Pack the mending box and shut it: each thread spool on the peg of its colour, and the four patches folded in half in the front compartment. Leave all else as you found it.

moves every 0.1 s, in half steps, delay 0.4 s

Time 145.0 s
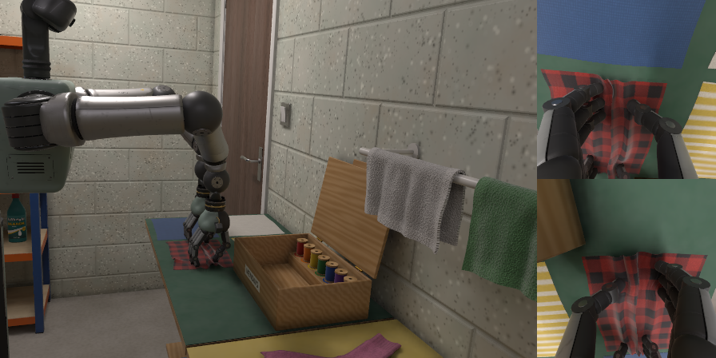C512 R464628572498600499406498466049t500489646i523548649m500556650r477555650e461519509 L452630613499600500594501533032t500510645i523459647m500461647r477462646e406519657

Ri500495499
Ri500495499
Ri500495499
Rt500502499i500500499m500508497r500508497 Li500501500m500501500
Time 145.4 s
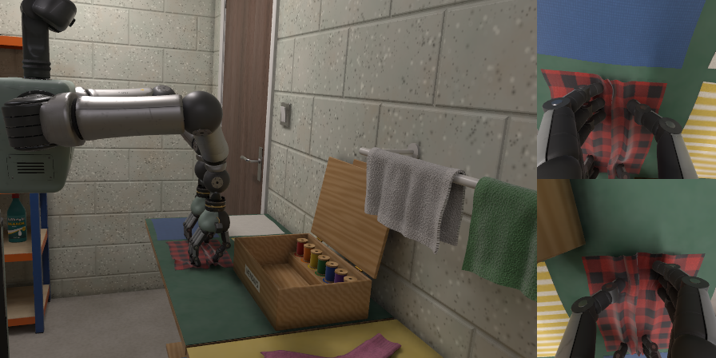C512 R464628572498600499406498466049t500489645i523543648m500556650r477555650e461519509 L452630613499600500594501533032t500510645i523459647m500461647r477462646e406519657

R500504498t500506499i500498499m500507496r500507496 L498502500t500496500i500505500m500505500r500504500
R496502497i500495500m500505497r500505497 L496502499r500505500
R490500496m500500498r500499498 L494502499t500496500
R489502496t500499500i500495500m500496500r500496500 L492502499t500496500i500505500m500505500r500505500
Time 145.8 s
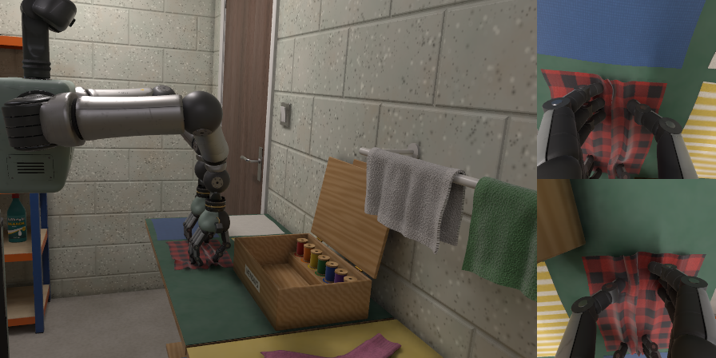C512 R464628573498600499406498466050t500490645i523538647m500557650r477557650e461519509 L452630613499600500594501533032t500510645i523459647m500461647r477462646e406519657

R490502496i500495500m500495500r500495500 L492502499t500496500i500505500m500505500r500505500
R490502496i500495500m500495500r500495500 L492500499t500495500i500505500m500505500r500505500
R490502496i500495500m500495500r500495500 L492502499i500505500m500505500r500505500
R490502496i500495500m500495500r500495500 L492502499i500505500m500505500r500505500
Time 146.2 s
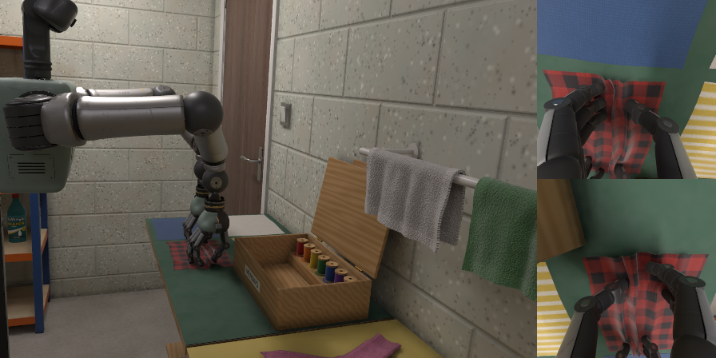C512 R464629572499600500406499466049t500493645i523533647m500560647r477559646e461518509 L451630613499600500594501533025t500506645i523462647m500464647r477466646e406519657

R490502496i500495500m500495500r500495500 L492502499i500505500m500505500r500505500
R490502496i500495500m500495500r500495500 L492502499i500505500m500505500r500505500
R489502496i500495500m500495500r500495500 L490502498t500499500i500505500m500505500r500505500
R489502496i500495500m500495500r500495500 L490502496i500505500m500505500r500505500
